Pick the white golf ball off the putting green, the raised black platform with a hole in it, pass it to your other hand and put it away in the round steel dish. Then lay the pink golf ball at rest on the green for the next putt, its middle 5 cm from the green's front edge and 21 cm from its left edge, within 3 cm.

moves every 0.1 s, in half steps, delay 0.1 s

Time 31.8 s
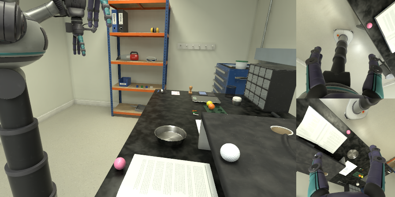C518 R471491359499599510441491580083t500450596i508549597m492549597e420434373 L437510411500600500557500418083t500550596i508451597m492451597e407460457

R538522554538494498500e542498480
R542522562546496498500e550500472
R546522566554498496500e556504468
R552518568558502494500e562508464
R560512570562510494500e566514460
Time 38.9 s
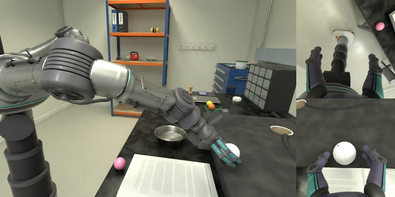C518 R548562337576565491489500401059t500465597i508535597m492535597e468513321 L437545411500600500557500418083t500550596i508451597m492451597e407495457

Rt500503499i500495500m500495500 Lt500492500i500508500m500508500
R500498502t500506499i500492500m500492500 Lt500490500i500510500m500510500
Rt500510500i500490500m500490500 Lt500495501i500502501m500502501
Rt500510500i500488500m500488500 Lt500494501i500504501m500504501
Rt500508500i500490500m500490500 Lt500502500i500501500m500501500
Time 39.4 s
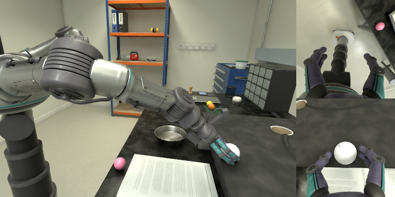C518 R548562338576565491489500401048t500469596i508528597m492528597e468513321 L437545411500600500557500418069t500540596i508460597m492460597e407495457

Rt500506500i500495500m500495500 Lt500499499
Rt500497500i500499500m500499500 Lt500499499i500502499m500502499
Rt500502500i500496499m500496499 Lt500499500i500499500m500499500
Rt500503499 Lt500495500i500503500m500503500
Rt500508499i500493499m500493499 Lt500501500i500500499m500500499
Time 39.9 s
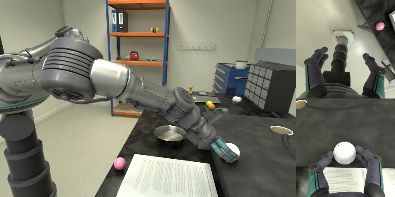C518 R548562338576565491489500401039t500472596i508523597m492523597e468513321 L437545411500600500557500418065t500538596i508462597m492462597e407495457

Lt500499500i500500499m500500499
Lt500495500i500504500m500504500
R498496500t500508499 Lt500501500i500501500m500501500
R494482500 Lt500496500i500505500m500505500
R488462502 L500500500t500502500i500499500m500499500
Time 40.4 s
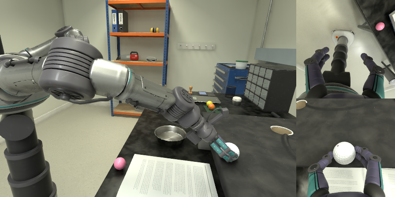C518 R548561338576565491489500401037t500472596i508521597m492521597e468513321 L437545411500600500557500418060t500536597i508465597m492465597e407495457

R478442504500498498500 L506500504492500494500
R470432512500494498500 L514500510482500488500
R454442536502482496500 L524500518472500480500
R438462562504468494500 L532502524464500474500
R430484580504458492500e474550458 L538504528456500470500
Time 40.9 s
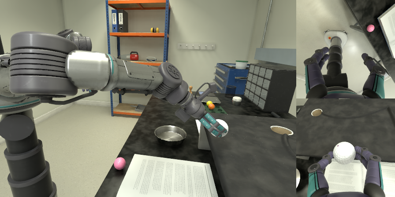C518 R540547343578563499498501400037t500473596i508521597m492522597e462511313 L441545413511598484556481419062t500537597i508464597m492464597e404498463

R426498588506454492500e482562468 L542506530450500466500
R426502588506452490500 L546506532448500464500
R426502588506452490500 L546504532450500464500
R426504588506452490500 L546504530450500466500
R426504588506452492500 L544506530448500466500
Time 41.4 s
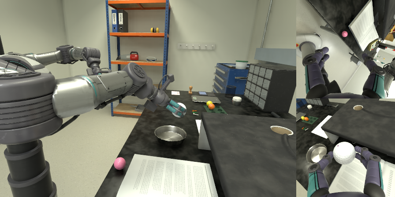C518 R520546367575555536540504409037t500473596i508521597m492522597e457523306 L454546420538573444541432440062t500537597i508464597m492464597e394515478

R426504588504452492500 L546508530448500464500
R428502588504452490500 L546506530450500464500
R428504590506452490500 L546506528452500464500
R430504590506452492500 L548506522452500466500
R434504582506454494500 L552508504456498470500
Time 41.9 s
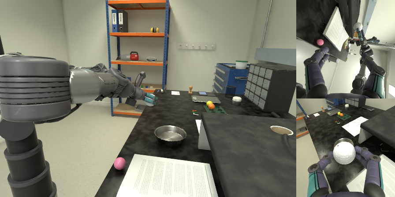C518 R500547392556547568576502435037t500473596i508521597m492522597e460518309 L466547428554525420514403480062t500537597i508464597m492464597e390539479

R442504572504460494500 L552506486466498476500
R456502554504470494500 L542502472482500486500
R470500538504480496500 L528500470
R484500518502490498500 L514500480
R496500506
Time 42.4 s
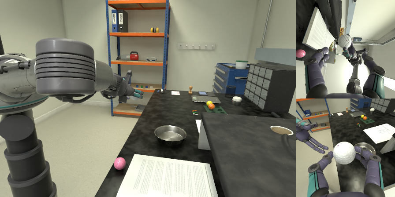C518 R487548407537542583592500460037t500473596i508521597m492522597e467512319 L477548424556500417500400500062t500537597i508464597m492464597e398553468

hold
hold
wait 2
L510502484
L520504466
L530504454
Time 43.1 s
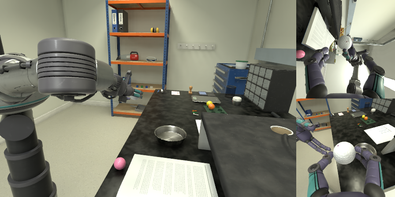C518 R487548408536542583592500460037t500473596i508521597m492522597e467512319 L478548422556500417500400500062t500537597i508464597m492464597e399553466

L534504450
L530502456
L524500468
L514500482
hold
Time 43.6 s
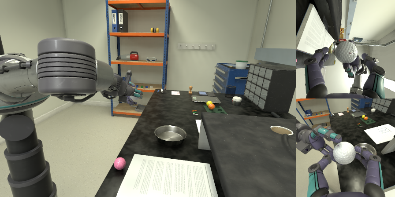C518 R487548408536542583592500460037t500473596i508521597m492522597e467512319 L486549411556500417500400500062t500537597i508464597m492464597e408553458

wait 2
Lt500496500i500503500m500503500
Lt500493500i500507500m500507500
Lt500490500i500510500m500510500
Lt500491499i500512500m500512500
Li500512500m500512500
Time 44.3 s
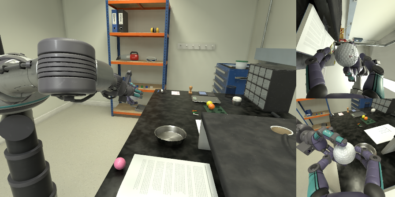C518 R487548408536542583592500460037t500473596i508521597m492522597e467512319 L487549410556500417500400500051t500531597i508469597m492469597e408552457

Lt500495500i500505500m500505500
Lt500508500i500505500m500505500
Lt500502500i500502500m500502500
Lt500497499i500505499m500505499
Li500505499m500505499
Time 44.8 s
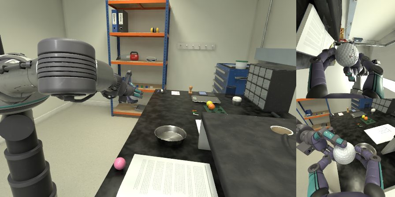C518 R487548408536542583592500460037t500473596i508521597m492521597e467512319 L487549410556500417500400500042t500531596i508477597m492478597e408552457

Lt500493499i500507498m500507498
Lt500493500i500508499m500508499
hold
Lm500507499
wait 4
Rt500504500i500497500m500497500
Rt500501500i500499500m500499500
Rt500499500i500501500m500501500
Rt500499500
Rt500499500i500501500m500501500
Rt500499500i500501500m500502500
Rt500495500i500505500m500505500
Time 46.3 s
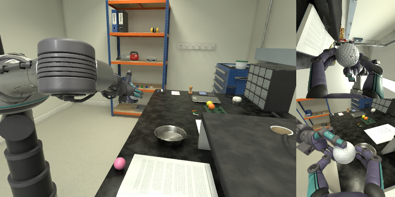C518 R487548408536542583592500460041t500471596i508523597m492523597e467512319 L487549410556500417500400500038t500528596i508479597m492480597e408552457

Rt500494500i500509500m500509500
Rt500495500
Rt500499500
Rt500501500
Rt500502500
R496496494 L494500508
